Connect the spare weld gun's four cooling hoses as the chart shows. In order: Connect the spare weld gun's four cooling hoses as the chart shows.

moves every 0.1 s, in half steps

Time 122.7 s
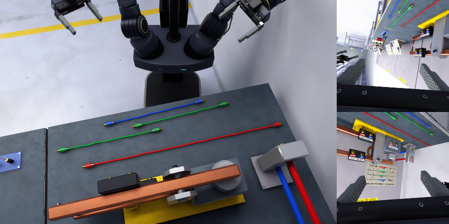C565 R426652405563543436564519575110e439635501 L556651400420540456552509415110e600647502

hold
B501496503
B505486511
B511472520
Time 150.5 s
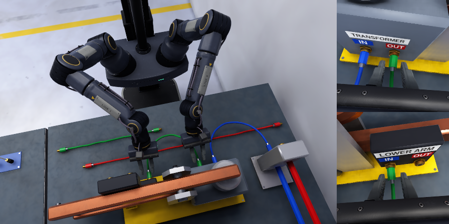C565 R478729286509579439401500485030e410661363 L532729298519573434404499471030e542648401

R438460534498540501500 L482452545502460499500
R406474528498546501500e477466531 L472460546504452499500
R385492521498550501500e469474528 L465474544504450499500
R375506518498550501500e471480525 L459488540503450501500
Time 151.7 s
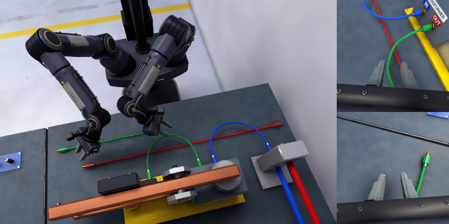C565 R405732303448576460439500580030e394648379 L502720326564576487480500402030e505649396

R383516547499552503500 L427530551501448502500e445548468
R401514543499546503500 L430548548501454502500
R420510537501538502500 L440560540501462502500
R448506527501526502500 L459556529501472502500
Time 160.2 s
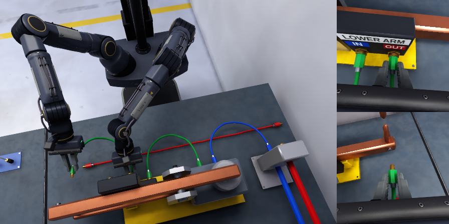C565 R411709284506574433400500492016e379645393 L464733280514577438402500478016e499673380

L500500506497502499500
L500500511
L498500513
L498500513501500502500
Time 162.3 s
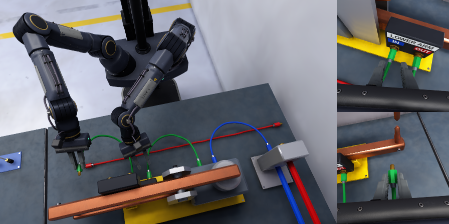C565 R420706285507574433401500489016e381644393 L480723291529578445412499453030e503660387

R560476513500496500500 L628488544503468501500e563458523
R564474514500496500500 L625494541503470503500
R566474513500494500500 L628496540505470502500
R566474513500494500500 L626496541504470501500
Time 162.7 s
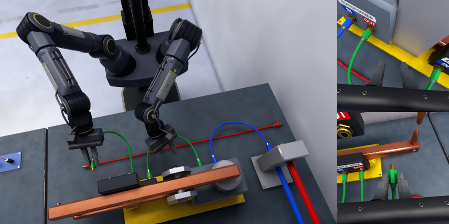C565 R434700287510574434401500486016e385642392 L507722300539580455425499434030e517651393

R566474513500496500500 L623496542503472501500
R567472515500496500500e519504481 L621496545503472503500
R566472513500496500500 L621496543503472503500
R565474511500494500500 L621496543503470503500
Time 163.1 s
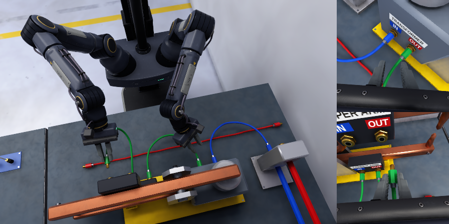C565 R448695290512574434402500483016e390642389 L533721309546582465440499420030e528646399

R565474511500494500500 L623496544501470504500e550492523
R563476510500496500500 L621496545501470502500e550494521
R557478506500496500500 L620496545503470501500
R547482501 L618498546503470503500
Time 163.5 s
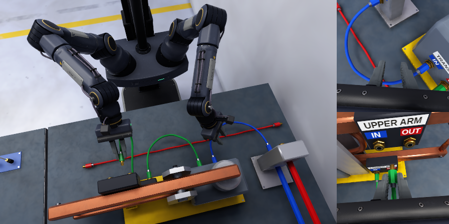C565 R461690291514574435402500479016e396643384 L560721318551583478460500408030e538644404

R537486498499498498500 L620496547501470504500
R528488495499498498500 L618496546501470504500
R516492490 L618494546501470504500
R509498488 L618498546501470504500
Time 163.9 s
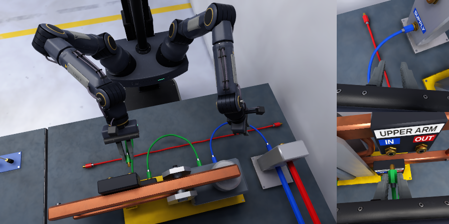C565 R466688289515574435402500478016e400644381 L586720328552585490482500402030e546645408

R504498492 L616502547501468502500
L616510548501468502500e544526498
L611524546501470504500
L609538545499470504500
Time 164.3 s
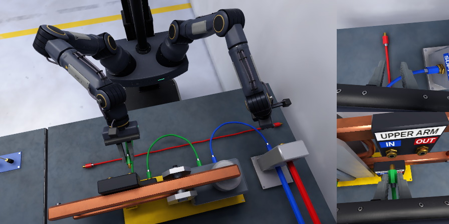C565 R466688288515574435402500478016e400644380 L609723337550586502503500400030e555650407

L596548539499474503500
L582554535500478500500
L557544525500484500500
L538532517498488501500
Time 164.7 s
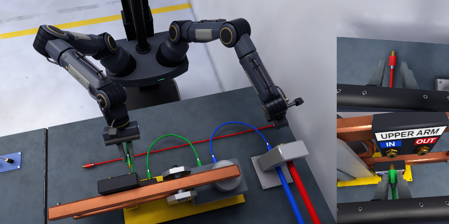C565 R467688288515574435402500478016e400644380 L628735344548587510521500402030e563659404

L516516509
L504502505
hold
hold
hold
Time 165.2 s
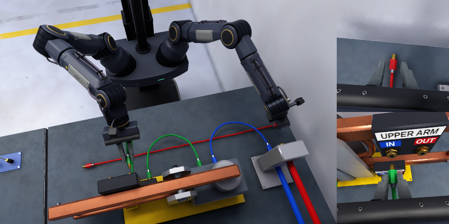C565 R467688288515574435402500478016e400644380 L629736345548587511522500403030e564660404

hold
L496498501
R496498501 L496498499
hold
hold
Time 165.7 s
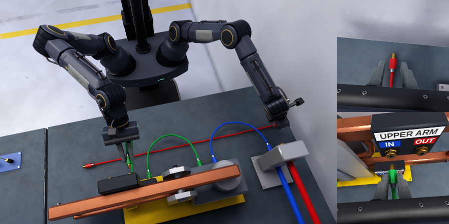C565 R466688288515574435402500478016e400644380 L629736344548587511522500403030e564660403

hold
R498498501
R499496498500498500500
R500496494
R502494493
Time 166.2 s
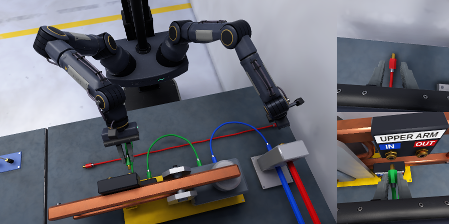C565 R466688287515574435403500477016e400645379 L629736344548587511522500403030e564660403

R502494493
R502496493
R499498492
R499498492
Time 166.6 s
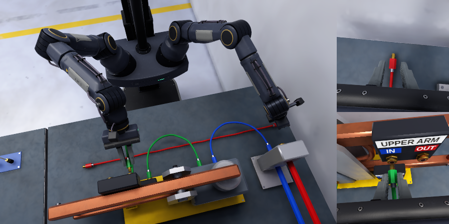C565 R467687285515574435403500477016e401646378 L629736344548587511522500403030e564660403

R500498494
R502498493
R502498493
R501498491
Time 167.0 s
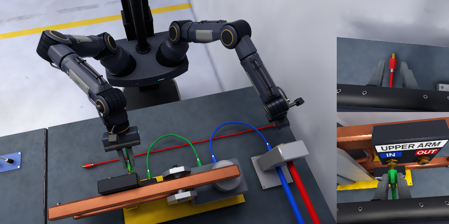C565 R467687283515574435403500477016e403647377 L629736345548587511522500403030e564660403

R501498491
R502500489
R502500487497500499500
R502500487
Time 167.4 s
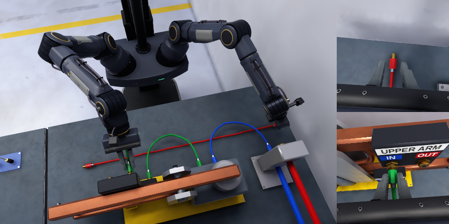C565 R468687281515575435403500477016e404648375 L629736345548587511522500403030e564661403

R503500484496500499500
R502500482
R504500480495500498500 L498500501
R503500478
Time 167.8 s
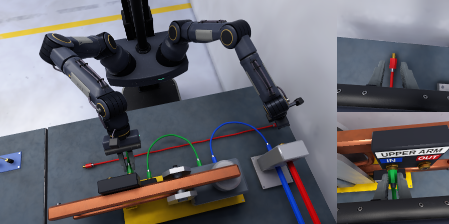C565 R468687280515574435403500478016e405648374 L628736345548587511522500403030e564661403

R502500482495500498500
hold
hold
R499500496497500499500
R497498510499500498500e489500504
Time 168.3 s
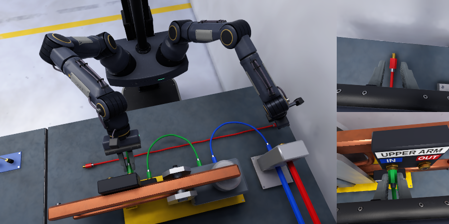C565 R468687280515574435403500478016e405648374 L629737345548587511522500403030e564661403

R498498511
R498498511 L499494504500500500500
hold
R498498511503500501500
L497498503
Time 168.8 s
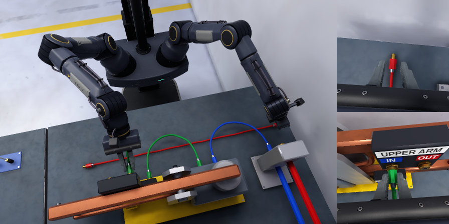C565 R468687280515574434403500478016e403648375 L629736344547587511522500403030e564660404

hold
R497498510502500499514
R498498507
R499498503
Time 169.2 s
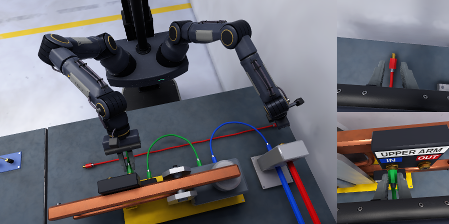C565 R468687280515574434403500478019e403648375 L629736345547587511522500403030e564660404

R500498500500500500500
hold
hold
hold
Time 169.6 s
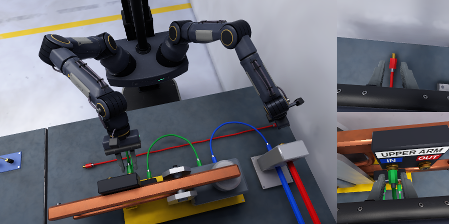C565 R468687280515574434403500478030e404649374 L629736345547587511522500403030e564660404

hold
hold
R494484513500506500500
R488468521502514499500
R476458528502526499500
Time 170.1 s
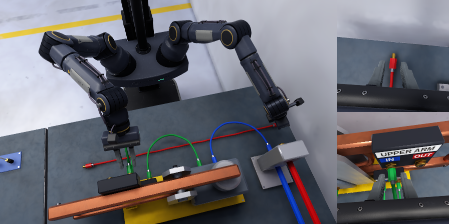C565 R466683283510575434401500485030e404647376 L629736345547587511522500403030e564660403

R459460527503538501500
R441474520504544501500
R427490510504550499500
R421506504504550499500
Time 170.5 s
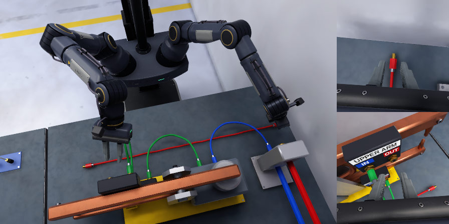C565 R453679286488576436402501519030e407643380 L629736345547587511522500403030e564661403

R421514504504550499500
R422516506504552499500
R422518508504552499500e505510485
R428518512504550499500
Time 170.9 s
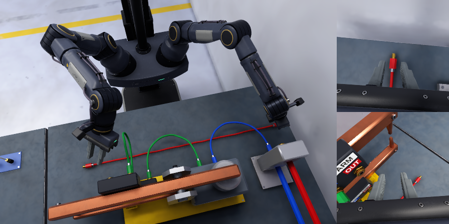C565 R437683287467578448416501555030e408643380 L629736345547587511522500403030e564661403

R427518515504552499500
R432520517503550497500
R434526519503550497500
R440546521503550497500
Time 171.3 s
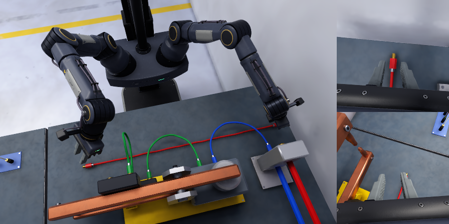C565 R423688291452580465443501582030e408645377 L629736345547587511522500403030e564660403

R444570522503550497500
R454592520504540499500
R467606516502530499500e488528472
R477616512499522498500e488532470
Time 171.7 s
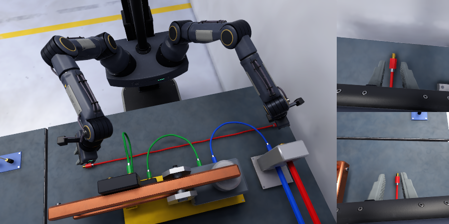C565 R414709294445581481468500595030e407650373 L629736345547587511522500403030e564660403

R484614510499516498500e492534471
R488606508502512499500e498534471
R492596507502510499500e500534470
R494572506499506498500
